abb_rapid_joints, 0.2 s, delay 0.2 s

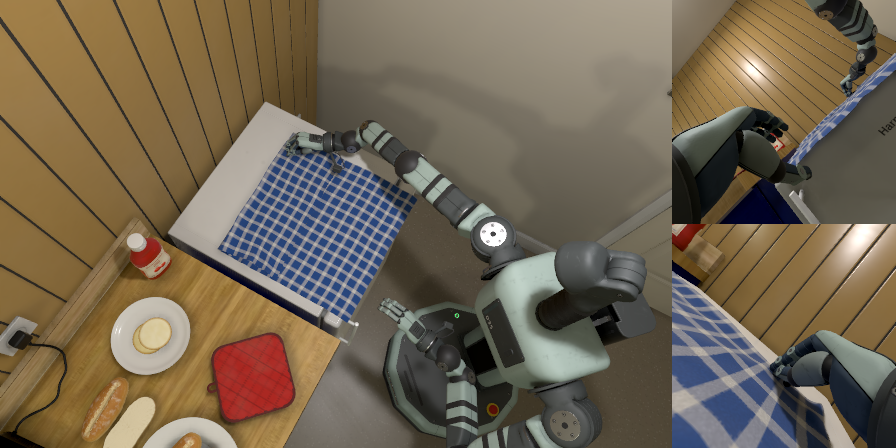R joints 71 66 -10 29 -57 34 -1, 456 -731 14, 69 -10 -72, 65 -37 67, 0, tips 11 40 103, 18 41 105, 3 42 105, -10 38 102. L joints 47 12 58 114 -66 22 -156, 312 -170 21, 47 -69 -55, -32 44 -84, 57, tips 12 -4 104, 18 -74 105, 3 -74 105, -11 -74 102. Torso joints 706. Camera 609 90 1417, -15 -36 -92, -96 28 5
T_ROB_R: MoveAbsJ [70.8,65.6,-9.8,28.5,-57.0,33.7,-1.1], vmax, fine, tool0;
T_ROB_R: g_MoveTo 0.0;
T_ROB_R: Set_thumb [10.7,40.0,103.3];
T_ROB_R: Set_index [17.9,41.4,105.3];
T_ROB_R: Set_middle [2.6,42.2,104.8];
T_ROB_R: Set_ring [-10.0,37.9,102.3];
T_ROB_L: MoveAbsJ [46.8,12.4,57.6,114.0,-65.5,22.2,-155.6], vmax, fine, tool0;
T_ROB_L: g_MoveTo 57.2;
T_ROB_L: Set_thumb [12.4,-4.2,104.4];
T_ROB_L: Set_index [18.0,-74.0,105.1];
T_ROB_L: Set_middle [3.5,-74.0,105.1];
T_ROB_L: Set_ring [-10.5,-74.4,102.1];
Set_torso [705.6];

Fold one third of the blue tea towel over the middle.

T_ROB_R: MoveAbsJ [95.9,65.7,-22.9,47.8,-56.9,31.2,-17.6], vmax, fine, tool0;
T_ROB_R: g_MoveTo 0.3;
T_ROB_R: Set_thumb [13.3,33.8,103.4];
T_ROB_R: Set_index [18.0,47.6,106.3];
T_ROB_R: Set_middle [2.6,47.3,104.9];
T_ROB_R: Set_ring [-9.8,44.0,101.9];
T_ROB_L: MoveAbsJ [46.7,12.5,57.4,113.9,-65.6,22.0,-155.6], vmax, fine, tool0;
T_ROB_L: g_MoveTo 57.4;
T_ROB_L: Set_thumb [12.4,-4.1,104.4];
T_ROB_L: Set_index [17.9,-74.2,105.0];
T_ROB_L: Set_middle [3.5,-74.2,105.2];
T_ROB_L: Set_ring [-10.5,-75.2,102.1];
Set_torso [706.8];
